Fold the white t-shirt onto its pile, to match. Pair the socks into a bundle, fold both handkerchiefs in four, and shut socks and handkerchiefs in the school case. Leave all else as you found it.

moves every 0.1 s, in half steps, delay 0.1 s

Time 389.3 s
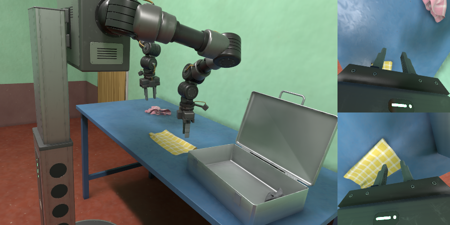C517 R528613532505600504519503402035e553510486 L479594623509599513587486547041e439492651

R511500509495466504500 L497494566500504506500
R511500509495466504500 L497496566500506506496
R511498509497464503500e498496507 L497496568500506506500e480486509
R511498509497466503500e497490511 L498498564500504506500
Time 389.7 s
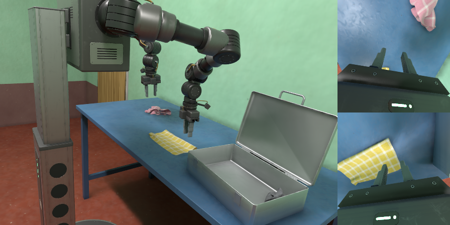C517 R531613534501600501547500412035e552507490 L478593640504599512590491543040e432488654

R508500504499480503500e499490509 L499498540499502504500
hold
hold
R500500500500500500500 L501498497
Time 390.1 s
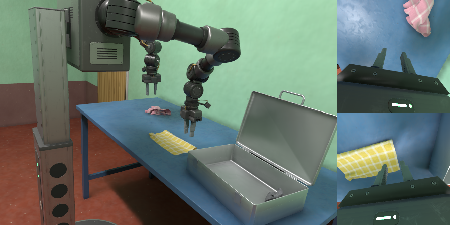C517 R532613535500600500555500416035e552506491 L478593645502599512590493542040e431488655

R500500500
hold
hold
R497510499
R497522499
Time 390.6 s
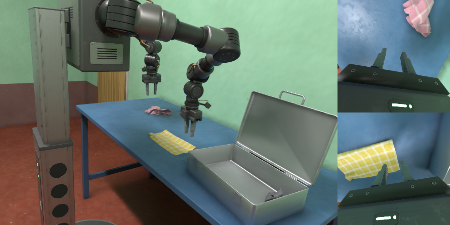C517 R532613535500600500555500416035e552506491 L478593645502599512590493542040e431488655

R497528499500498500500
R497528499
R497528497
R497526499
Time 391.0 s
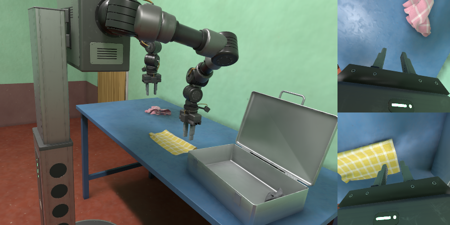C517 R531618535500600500555500417035e551510491 L478593645502599512590493542040e431488655

R496526499500498500500
R497526499
R497528499
R497528499
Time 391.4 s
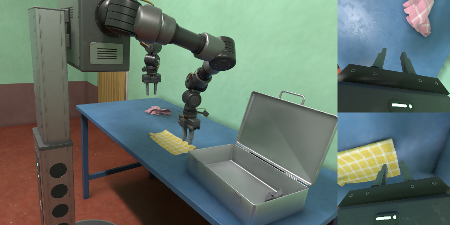C517 R531624534500600500556500417035e550514492 L478593645502599512590493542040e431488655

R496526499500498500500
R497526499500498500503
R497528497
R497526499500498500500
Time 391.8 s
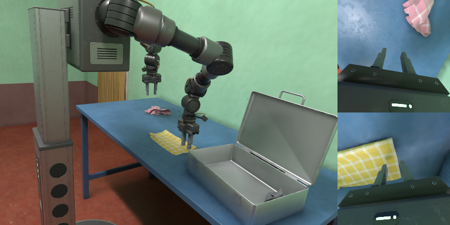C517 R530631534500600500557500418035e548520493 L478593645502599512590493542040e431488655

R497516499500498500497
hold
hold
hold
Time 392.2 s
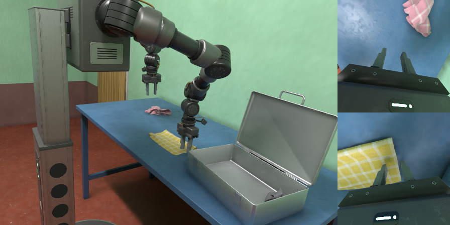C517 R530634534500600500558500418034e547521493 L478593645502599512590493542040e431488655

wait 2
R500500500
R500502500
R500504500
R500506500
R498506501500500500496
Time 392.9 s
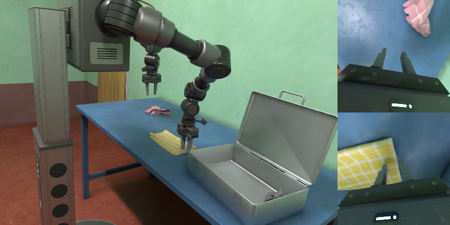C517 R530634534500600500558500418034e547522493 L478593645502599512590493542040e431488655

R496506501
R497504503500500500492
hold
R497500503500500500488
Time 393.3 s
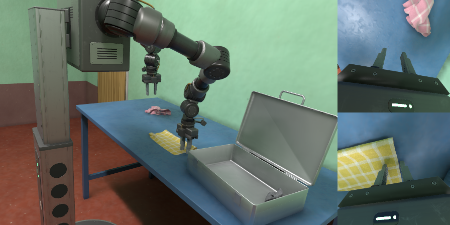C517 R529635534500600500558500418030e546522494 L478593645502599512590493542040e431488655

hold
R497502503500500500496
R497504503
R497504503500500500496
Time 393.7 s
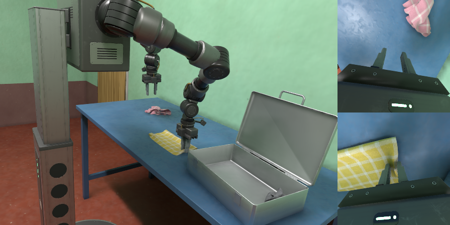C517 R529635535500600500558500418018e546523494 L478593645502599512590493542040e431488655

R497504503
R497504503500500500495
R497504503
R499504503500500500497
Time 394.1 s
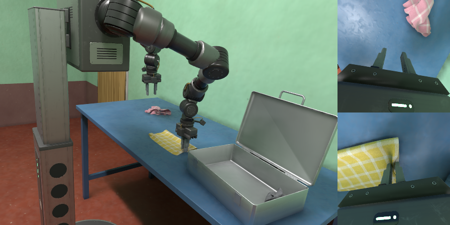C517 R529635536500600500558500418010e546523495 L478593645502599512590493542040e431488655

R497504503
R499504503500500500497
R497504503
R497506503
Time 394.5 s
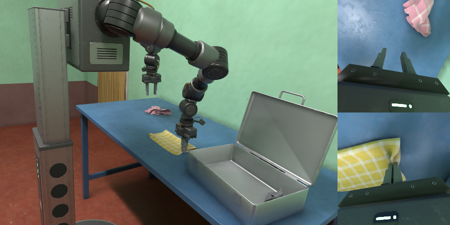C517 R528635536500600500558500418002e545523496 L478593645502599512590493542040e431488655

R497504503
hold
hold
hold
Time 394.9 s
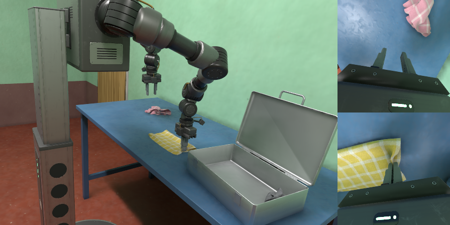C517 R528635537500600500558500418002e545523496 L478593645502599512590493542040e431488655

hold
R499500498
R501494497
R503488495
R504486494
R504486494
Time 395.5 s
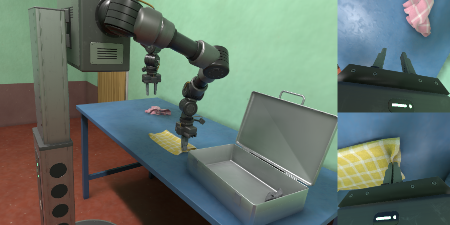C517 R528633536500600500558500418002e546521495 L478593645502599512590493542040e431488655

R504486494
R504486494
R504486494
R503486495
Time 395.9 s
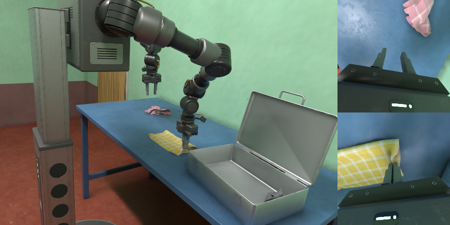C517 R529631535500600500558500418002e547520494 L478593645502599512590493542040e431488655

R503488495501502502500
R503492497
R502496499500500500500
R500500500
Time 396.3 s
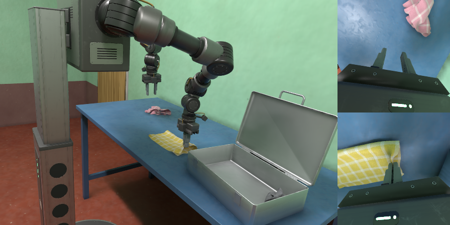C517 R530628534499600500557500418002e549518492 L478593645502599512590493542040e431488655

hold
hold
R498506501502500499500
R498512501503500501500
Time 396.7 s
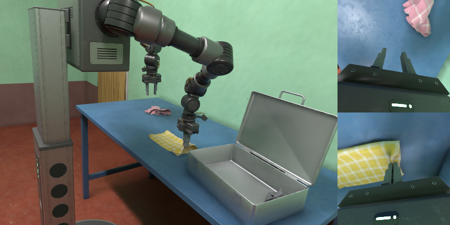C517 R530629534500600500557500418002e549518492 L478593645502599512590493542040e431488655

R498514501503500501500
R498512501503500501500
R500510500504500501500
R502508499503500501515
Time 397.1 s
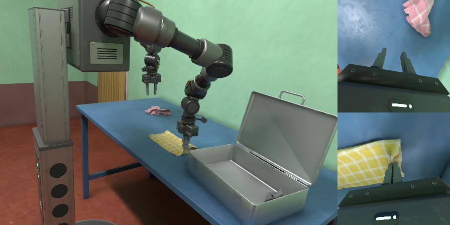C517 R529631535499600502557502418002e548520491 L478593645502599512590493542040e431488655

R501506497503500501505
R501504497503500501507
R503502495503500501500
R504502494503500501512
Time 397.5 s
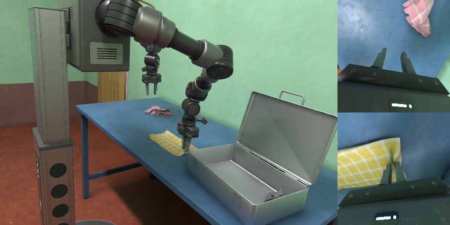C517 R530633534498600504557504418012e548521490 L478593645502599512590493542040e431488655

R506502492
R505502490501500502514
R507500489
R509500489
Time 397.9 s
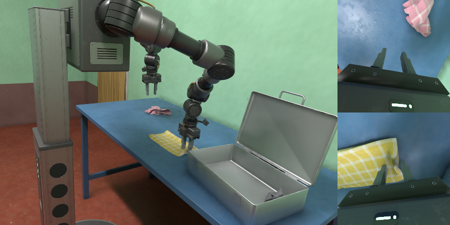C517 R531633532497600505557506418038e550521487 L478593645502599512590493542040e431488655

R506500492
hold
hold
hold
R499502503
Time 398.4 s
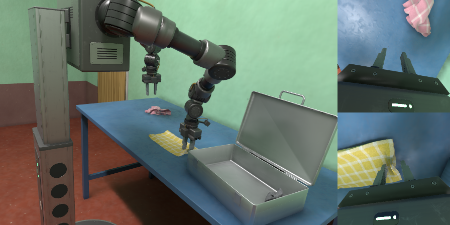C517 R532633531497600505557506418038e550521486 L478593645502599512590493542040e431488655

R497502505
R496502506
R496502506
R496502506
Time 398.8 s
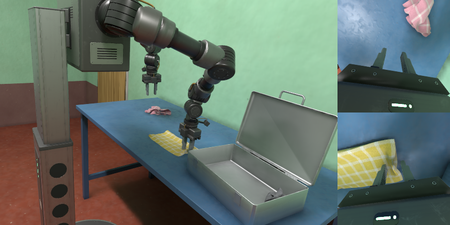C517 R531634532497600505557506418038e549521486 L478593645502599512590493542040e431488655

R497502505
hold
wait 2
R499502498
R498504501
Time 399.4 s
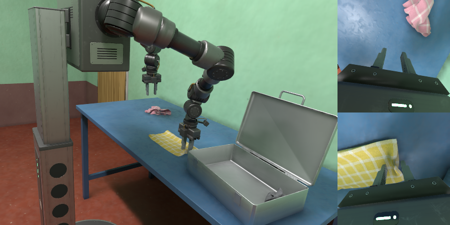C517 R531634533497600505557506418038e549522487 L478593645502599512590493542040e431488655

R498504501
R500504500
R500506500502500499497
R499506503502500499507
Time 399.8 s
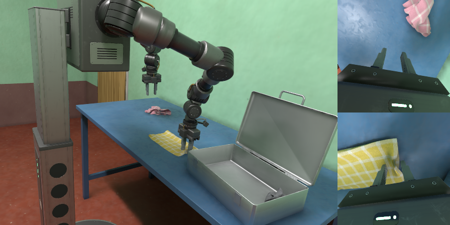C517 R531635533497600505557506418038e549523488 L478593645502599512590493542040e431488655

R499506503500500500490
R496504506501500502495
R494504506503500501492
R494504508 L499500503
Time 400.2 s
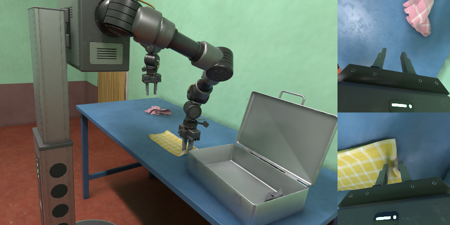C517 R531635533497600504557505418029e548523488 L478593644502599512590493542040e431488655

R494504508503500501490 L499500503
hold
R493504511503500501497
hold
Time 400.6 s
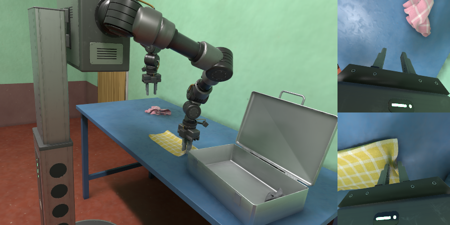C517 R530635533497600505557505418022e548523488 L478593645502599512590493542040e431488655

R492504509501500502494
R494502508
R496504506503500501496
L502500499
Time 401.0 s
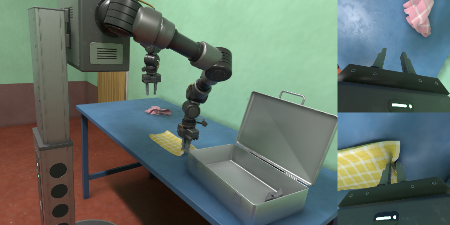C517 R529635535497600505557506418012e548523489 L478593645502599512590493542040e431488655

R498504501500500500497
R497504503
R497504503500500500497 L500500500
R497504503
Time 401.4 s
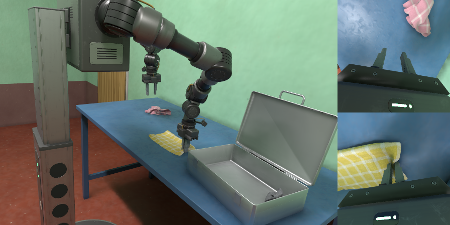C517 R529635535497600505557506418009e548523490 L478593645502599512590493542040e431488655

R497506503
hold
R496506501
R496504501
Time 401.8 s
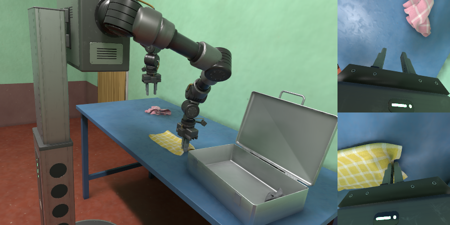C517 R529635536497600506557506418005e547523490 L478593645502599512590493542040e431488655

R498504501498500501490
hold
hold
hold
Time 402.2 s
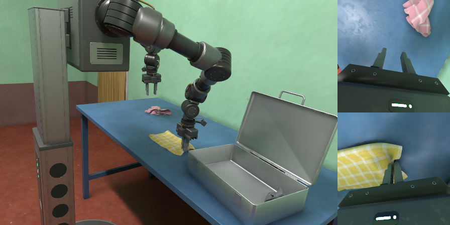C517 R528635536497600505557506418002e547523490 L478593645502599512590493542040e431488655

hold
hold
R501498496
R504492492
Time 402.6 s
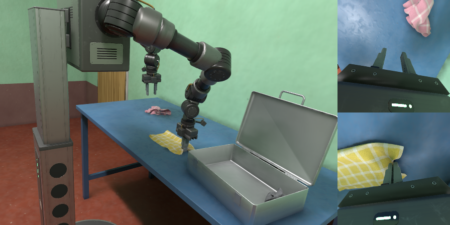C517 R528635536497600505557506418002e547524490 L478593645502599512590493542040e431488655

R506486492
R506484492497500499500
R506486492
R504486492497498499500
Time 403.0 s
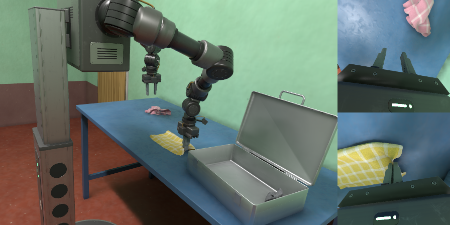C517 R529632535497600504557505418002e548522489 L478593645502599512590493542040e431488655

R504484494
R506484494497500499500
R506486492497500499500
R504488492497500499500
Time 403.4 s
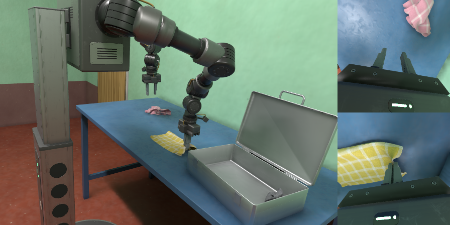C517 R531629533498600502558503418002e550518488 L478593645502599512590493542040e431488655

R503492495
hold
hold
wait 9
R500492500
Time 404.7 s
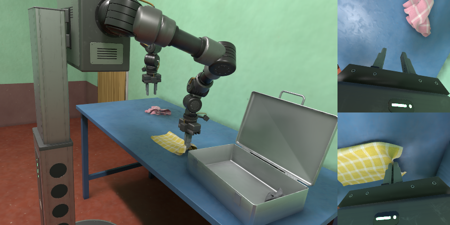C517 R531628532499600502558502418002e550518488 L478593645502599512590493542040e431488655

R500484500
R500480500
R500480500
R500482500
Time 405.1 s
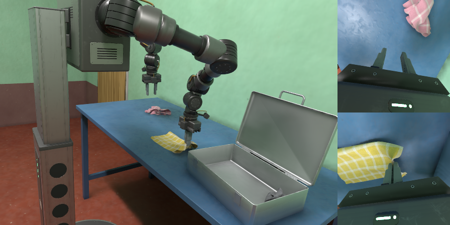C517 R531624532499600502558502418002e551515488 L478593645502599512590493542040e431488655

R500482500
R502482499
R499482498
R499482498
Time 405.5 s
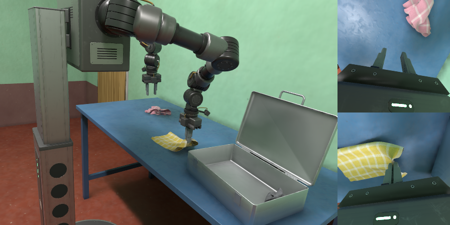C517 R531621532499600502558502418002e552513487 L478593645502599512590493542040e431488655

R500482500
hold
hold
hold
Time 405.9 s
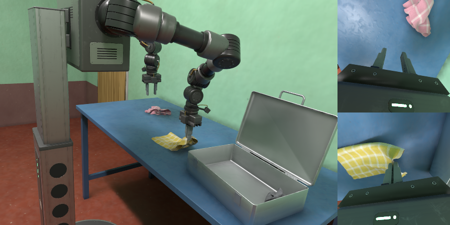C517 R531618532499600502558502418002e553511487 L478593645502599512590493542040e431488655

hold
R494490506497500497500
R489480516494500496500
R484478522492500494500
R484480522492500494500
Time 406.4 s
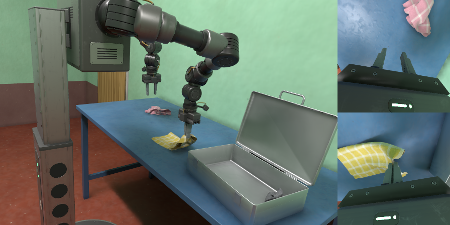C517 R530615534501600499558499418002e552510490 L478593645502599512590493542040e431488655

R485484524492500494500
R485486524492500496500
R482490523492500496500
R482492523494500494500e476492548
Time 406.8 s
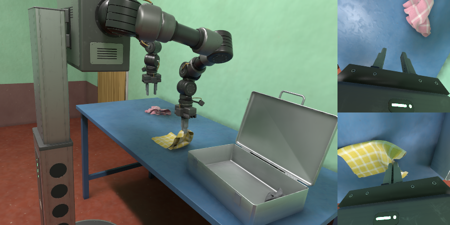C517 R526612540505600493557492418002e547508502 L478593645502599512590493542040e431488655

R481494525494500494500e474490549
R479494526492500494500e471494547
R482496527492500494500
R482496527492500496500
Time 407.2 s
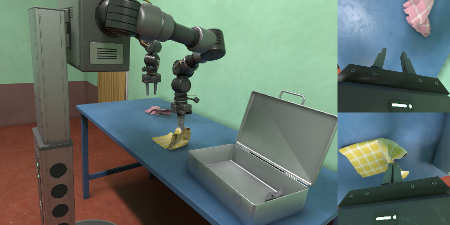C517 R522611545508599488557486419002e543507510 L478593645502599512590493542040e431488655

R481498525494500496500
R481498525494500496500
R481500525494500496500
R480504528494500496500
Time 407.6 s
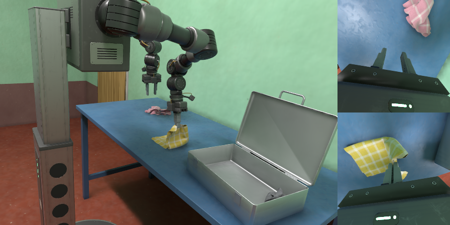C517 R518610551511598484556480420002e536507518 L478593645502599512590493542040e431488655

R480508528494500496500
R480512528495500497500
R482514527497500497500
R481516525497500497500
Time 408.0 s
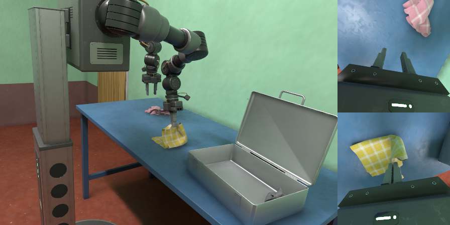C517 R514612557514597480556476420002e528509526 L478593645502599512590493542040e431488655

R481516525
R484516522499500498500
R486516521
R485518520
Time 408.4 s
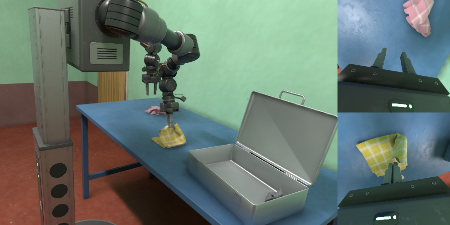C517 R510616562515597479555474421002e520513532 L478593645502599512590493542040e431488655

R487520517
R489522516503500501500
R488524515
R492524513504500501500
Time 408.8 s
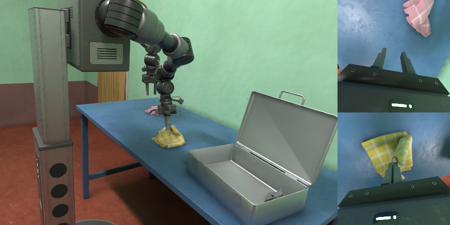C517 R508620566514597479555475421002e514517534 L478593645502599512590493542040e431488655

R492526513505500503500e490528495
R493524511506498504500e494530494
R496516506
hold
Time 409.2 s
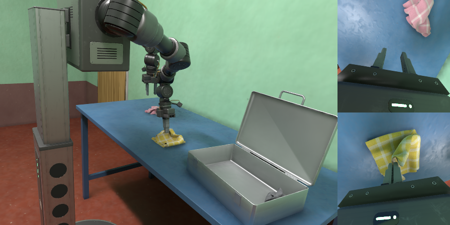C517 R506626568513598482556478420002e512522534 L478593645502599512590493542040e431488655

hold
hold
R497504503
R492510509501502502500
R490512509503502501500
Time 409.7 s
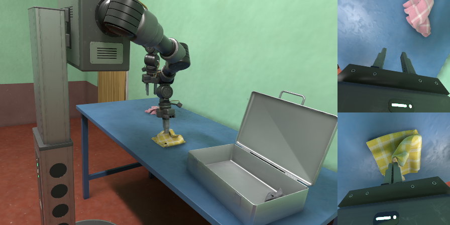C517 R506626569512598483556479420002e511523534 L478593645502599512590493542040e431488655

R490512509503500501500
R492510509503500503500e494516496
R493510511505500503500e498518494
R494508508505500503500
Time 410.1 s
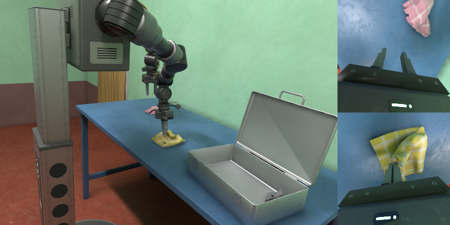C517 R503629571510598485556482419002e509526534 L478593645502599512590493542040e431488655

R492506509503500503514
R492506509505500503505
R490506509506500504510
R492504509506500504500
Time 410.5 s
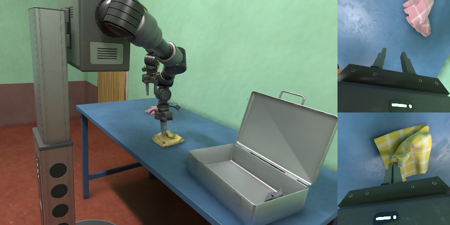C517 R502630573509599488557485419004e508527534 L478593645502599512590493542040e431488655

R494504508506500504503
R495504510508500506500
R493502511508500506500
R491500511508500504500
